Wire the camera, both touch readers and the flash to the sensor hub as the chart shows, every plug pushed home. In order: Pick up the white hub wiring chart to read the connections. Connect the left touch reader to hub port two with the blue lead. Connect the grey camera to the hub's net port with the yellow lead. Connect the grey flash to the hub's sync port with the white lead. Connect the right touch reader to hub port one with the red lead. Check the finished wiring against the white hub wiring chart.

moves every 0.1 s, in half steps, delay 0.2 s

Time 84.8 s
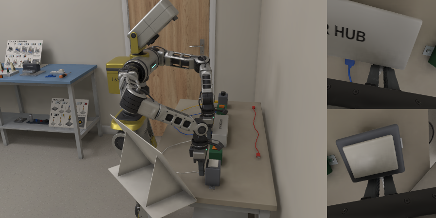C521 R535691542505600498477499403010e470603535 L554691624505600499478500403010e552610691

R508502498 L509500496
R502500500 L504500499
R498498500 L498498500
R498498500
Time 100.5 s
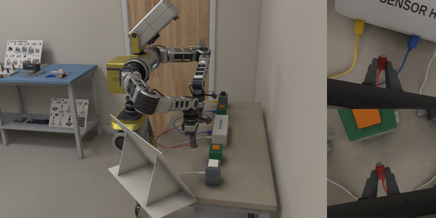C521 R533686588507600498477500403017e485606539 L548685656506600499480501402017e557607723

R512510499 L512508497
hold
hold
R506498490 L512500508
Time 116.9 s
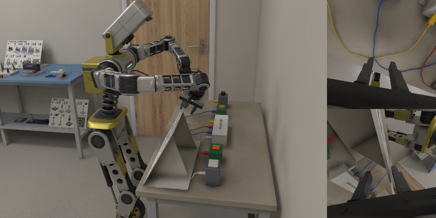C521 R523639595476579557411459520050e464591553 L532664705507600500498500400034e506594772

R502496498
R507470484
R513440468
R513418468
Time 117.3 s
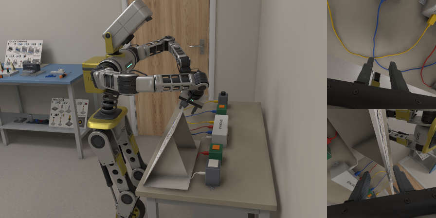C521 R523638595477579556411460520050e464591553 L531664705507600500498500400034e506594772

R509412475
R503442487
R501480496
hold
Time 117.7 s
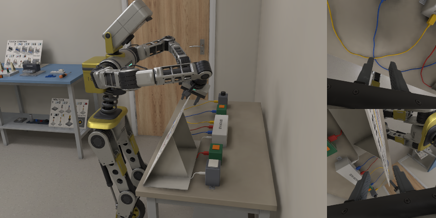C521 R525621589478579557411460520050e466585556 L531663705507600500498500400034e506594772

hold
hold
hold
hold
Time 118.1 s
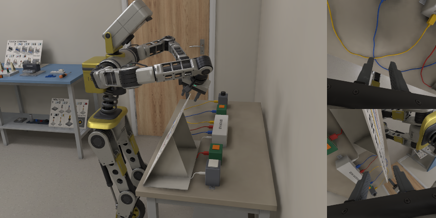C521 R525620588477579556411460520050e466585556 L531663705507600500498500400034e506594772

hold
hold
hold
hold
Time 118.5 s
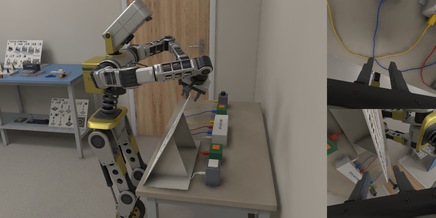C521 R525620588477579556411460520050e466585556 L531663705507600500498500400034e506594772

hold
hold
hold
hold
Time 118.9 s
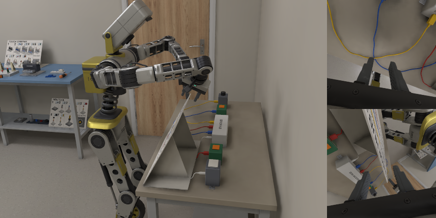C521 R525620588477579556411460520050e466585556 L531663705507600500498500400034e506594772

done
